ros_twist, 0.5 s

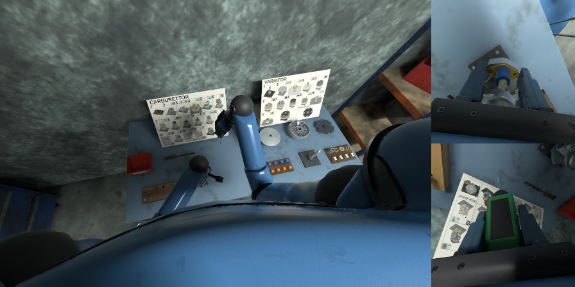R 483 -120 288, 24 21 -95, -65 76 0, 46. L 323 6 100, 0 0 -100, -72 69 0, 48. Base. Camera 93 -13 930, 45 -9 -89, -20 -98 0

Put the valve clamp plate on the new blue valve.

right_twist: {linear: {x: 0.000, y: 0.000, z: 0.000}, angular: {x: 0.00, y: 0.00, z: 0.00}}
right_gripper: {position: 0.032}
left_twist: {linear: {x: 0.002, y: 0.000, z: -0.006}, angular: {x: 0.00, y: 0.00, z: 0.00}}
left_gripper: {position: 0.063}
cmd_vel: {linear: {x: 0.000, y: 0.000}, angular: {z: 0.000}}
